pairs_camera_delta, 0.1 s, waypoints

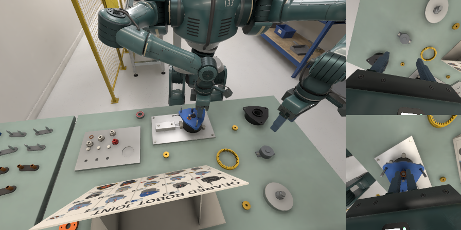R 113 -10 662, 1 65 76, -13 75 -65, 16. L 369 26 524, 2 64 76, -88 37 -29, 73. Base. Camera 605, -1 -65 -76

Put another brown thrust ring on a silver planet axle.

R: position x=+0 y=+6 z=+7 rotation rx=+0.0 ry=-0.5 rz=-0.4 grip=-6 | L: position x=+0 y=+0 z=+0 rotation rx=+0.0 ry=+0.2 rz=+0.5 | base forward=-1 left=+0 turn_left=+0.0
